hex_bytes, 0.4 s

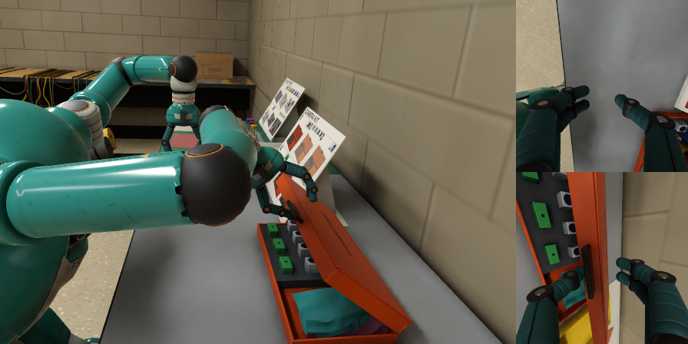R 102 334 752, 71 69 10, 69 -72 9, 41, tips 0 -30 146, 12 28 147, -12 28 147. L -191 343 1063, -1 100 0, 99 1 14, 36, tips 0 27 146, 12 -26 147, -12 -26 147. Base. Camera 518, 2 34 94, 100 -5 0

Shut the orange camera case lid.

8026BB7EA7B57FF7FCB0080080D800800800800800800800800800800800800800B68800800800800800800800800800800800800
